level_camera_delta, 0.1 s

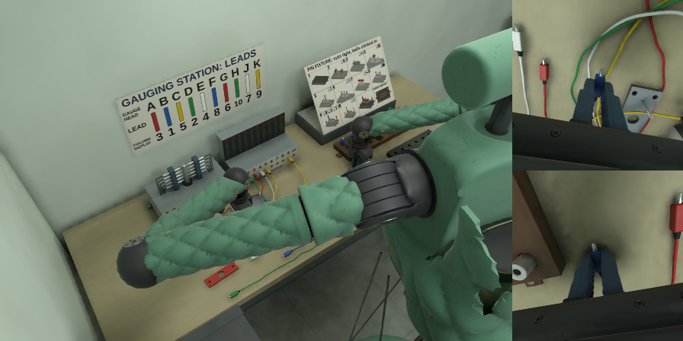R 347 1320 1285, 0 100 0, 53 0 -85, 11. L -122 1258 976, 0 100 0, -51 0 86, 11. Base. Camera 1332, -4 72 70, 100 5 0

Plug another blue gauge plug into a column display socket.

R499481500500500500489 L500495500500501500489 B500500500
